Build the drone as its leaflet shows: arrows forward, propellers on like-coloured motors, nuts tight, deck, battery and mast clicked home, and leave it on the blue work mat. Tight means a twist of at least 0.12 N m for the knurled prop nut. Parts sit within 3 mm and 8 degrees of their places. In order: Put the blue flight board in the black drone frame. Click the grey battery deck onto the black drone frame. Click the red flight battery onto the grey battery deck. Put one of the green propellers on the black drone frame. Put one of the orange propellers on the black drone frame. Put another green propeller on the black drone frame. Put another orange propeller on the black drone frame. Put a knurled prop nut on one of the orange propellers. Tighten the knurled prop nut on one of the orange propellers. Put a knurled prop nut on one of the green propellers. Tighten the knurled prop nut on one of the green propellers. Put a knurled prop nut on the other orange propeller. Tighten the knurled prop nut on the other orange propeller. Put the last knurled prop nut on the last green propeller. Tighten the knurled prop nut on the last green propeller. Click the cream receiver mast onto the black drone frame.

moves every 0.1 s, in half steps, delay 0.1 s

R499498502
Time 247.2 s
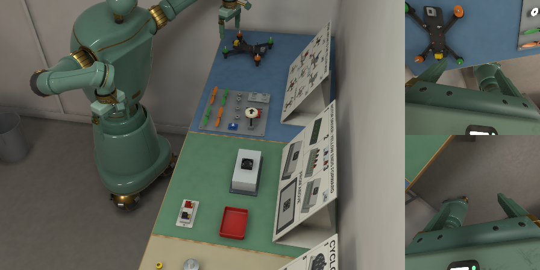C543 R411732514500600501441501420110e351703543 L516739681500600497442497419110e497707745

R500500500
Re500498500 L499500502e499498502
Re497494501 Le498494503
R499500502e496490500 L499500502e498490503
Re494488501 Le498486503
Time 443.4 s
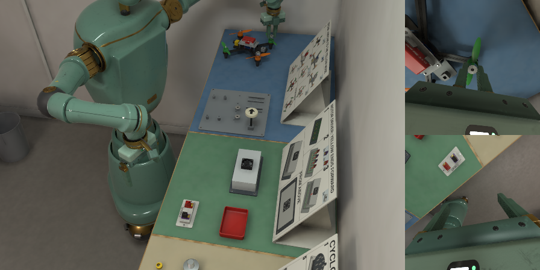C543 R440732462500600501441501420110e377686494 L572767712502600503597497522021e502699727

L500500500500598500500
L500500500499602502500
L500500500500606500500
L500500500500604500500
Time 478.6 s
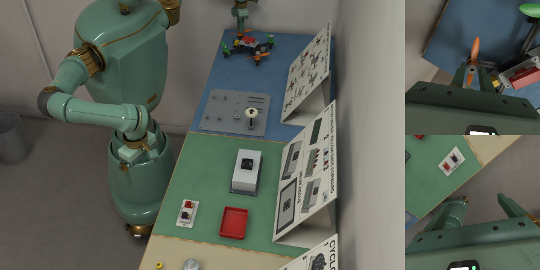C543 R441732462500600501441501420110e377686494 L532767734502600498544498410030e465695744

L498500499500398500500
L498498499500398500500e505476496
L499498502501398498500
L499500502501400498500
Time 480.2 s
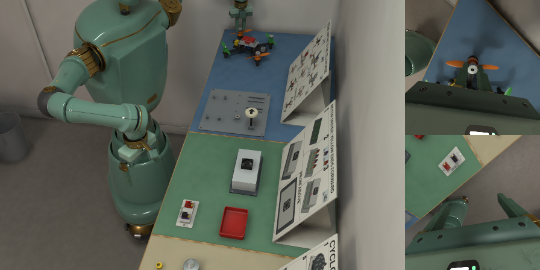C543 R441732462500600501441501419110e377686494 L535767732502600502598497520021e467686742

L500500500500522500500
L500500500500548500504e492516505
L500500500500578500500
L500500500500596500500e491528506
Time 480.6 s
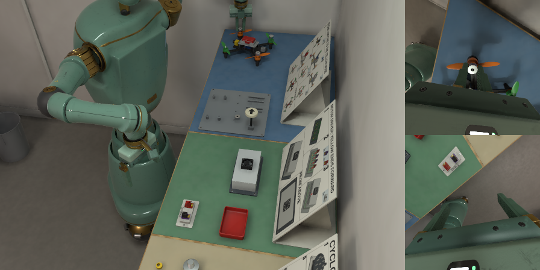C543 R441732462500600501441501419110e377686494 L534767732503600501599497485021e466688742

L500500500500602500500
L500500500500602500500e491528506
L500500500500600500500
L500498500500602500500e492528505
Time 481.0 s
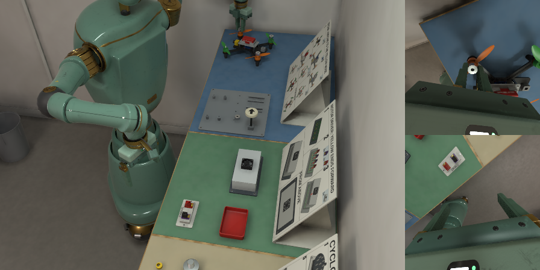C543 R440731462500600501441501420110e377686494 L532767733503600499561497421021e465694744

L500498500500602500500
L498498499500600500500e493526503
L498498499500600500500
L498500499500602500500e499526502
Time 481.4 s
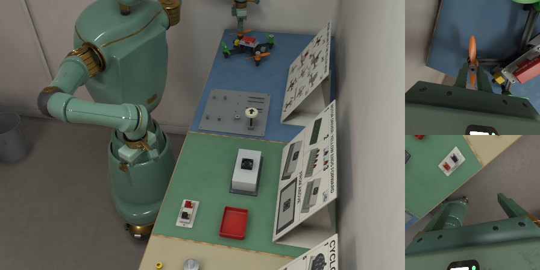C543 R441732462500600501441501420110e377686494 L532767735502600497489497401021e463700744

L501500498500602500500
L501498498500600500500e500528500
L501498498500602500500
L501498498500602500500e496528500
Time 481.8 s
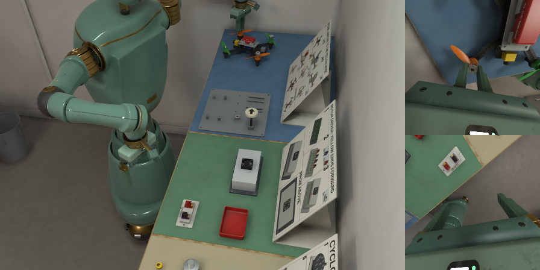C543 R441732462500600501441501420110e377686494 L533767736499600497423497436021e463705744

L498498499500600500500
L498498499500602500500e497530498
L500498500500602500500
L500498500500602500500e499530497
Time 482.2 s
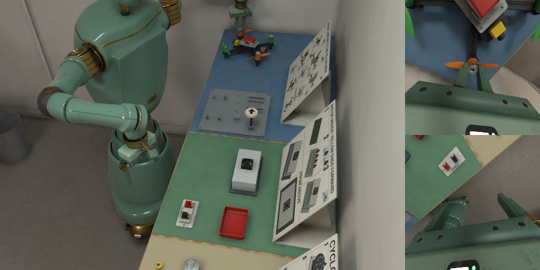C543 R440732462500600501441501420110e377687494 L535767737497600499400497507021e462711744

L500498500500600500500
L498500499500600500500e499524497
L497498501500602500500e499530494
L500498500500602500500
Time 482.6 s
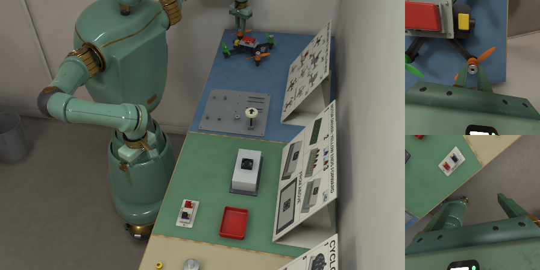C543 R441732462500600501441501420110e377686494 L536767736497600501433497574021e462717743

L499498502500602500500e504528493
L497500501500602500500
L498498499500602500500e503530492
L500498500500602500500
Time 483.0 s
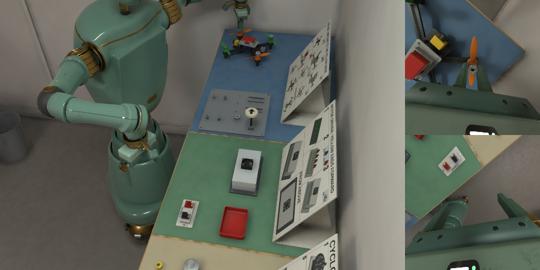C543 R441732462500600501441501420110e377686494 L537767734498600503503497600021e463723742

L500498500500602500500e506530490
L499498502500578500500
L500498500500538500500
hold
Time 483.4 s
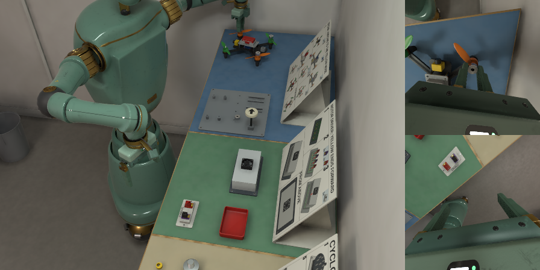C543 R441732462500600501441501420110e377686494 L536767733500600504555497584021e464728740

hold
L498498499500500500514
L498498499500500500509
hold
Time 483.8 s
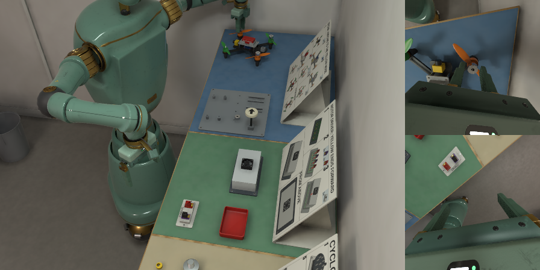C543 R441732462500600501441501420110e377686494 L536767733500600504555497583030e464728740

hold
L499500502499498502500
L499500502500484500500
L497500501500466500500e496496502
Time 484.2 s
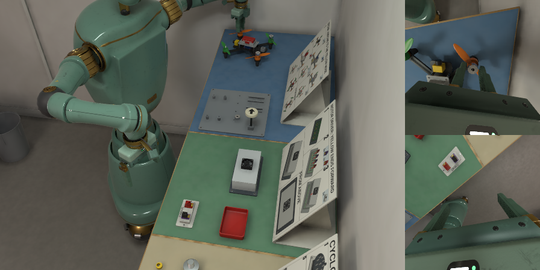C543 R441732462500600501441501420110e377686494 L536767733500600504551497586030e464727740

L497500501500438500500
L499498502500412500500e495474508
L499498502500400500500
L499500502500396500500e496476507
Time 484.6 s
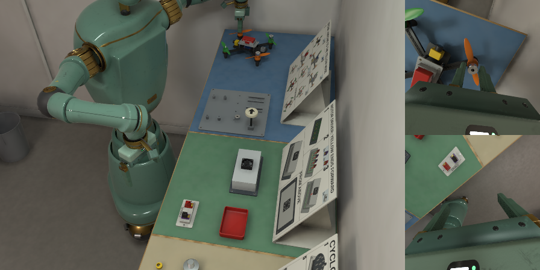C543 R441731462500600501441501420110e377686494 L536767735498600503494497600030e463722742

L500500500500400500500
L501500498500400500500e496472507
L500498500500398500500
L497498501500398500500e495476504
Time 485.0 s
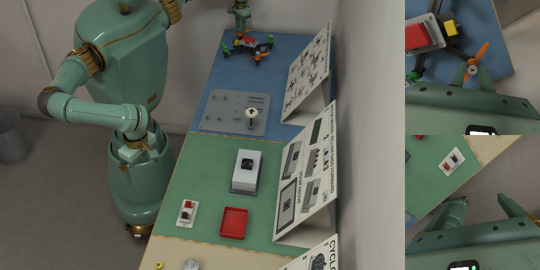C543 R441732462500600501441501420110e377686494 L536767736496600501427497568030e462716743

L499498502500398500500
L500500500500400500500e498476503
L500500500500400500500
L500500500500398500500e503474502
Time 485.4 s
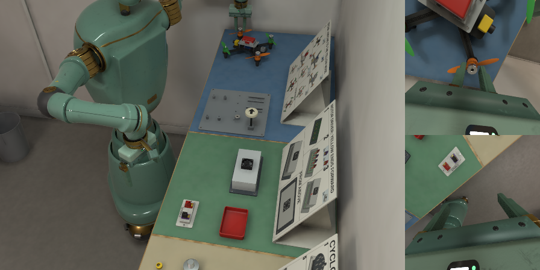C543 R441732462500600501441501420110e377686494 L534767737497600498400497499030e462710744

L499498502500398500500
L499498502500398500500e502476501
L498500499500398500500
L498500499500400500500e500476500
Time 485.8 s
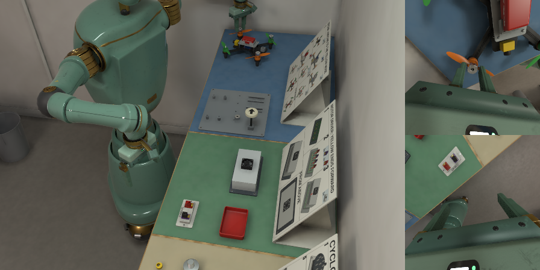C543 R441732462500600501441501420110e377686494 L532767736499600497429497429030e463704744

L500498500500398500500
L500498500500400500500e503476499
L499500502500398500500
L499500502500398500500e504476498
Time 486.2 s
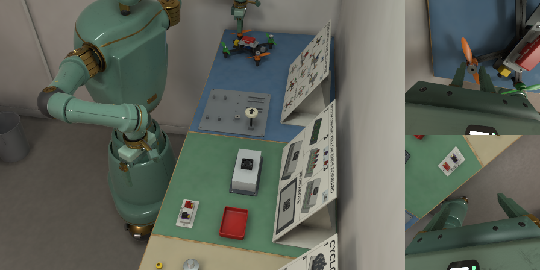C543 R440731462500600501441501420110e377686494 L532767735502600497498497400030e463699744

L500498500500398500500
L500498500500400500500e504476498
L500498500500398500500
L497500501498398499500e505476496
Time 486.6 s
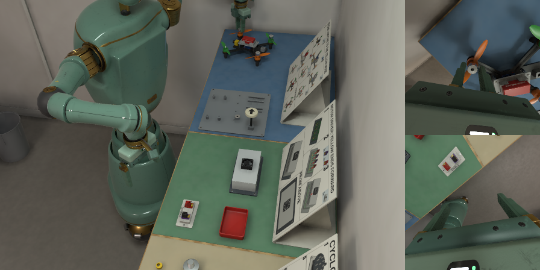C543 R441732462500600501441501420110e377686494 L532767733503600499561498420030e464695744

L498500499498400499500
L500500500500400500500e506478494
L499500502500398500500
L499498502500406500500e506478494
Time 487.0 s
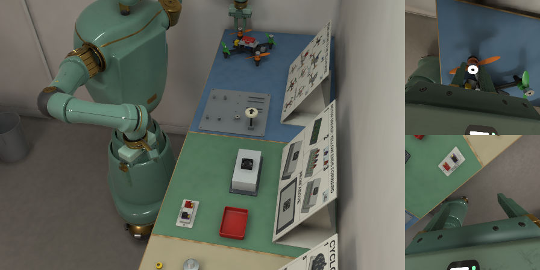C543 R441732462500600501441501420110e377686494 L533767732503600501599497484030e466689742

L500498500500440500500
hold
L500500500
L499500502500502500495
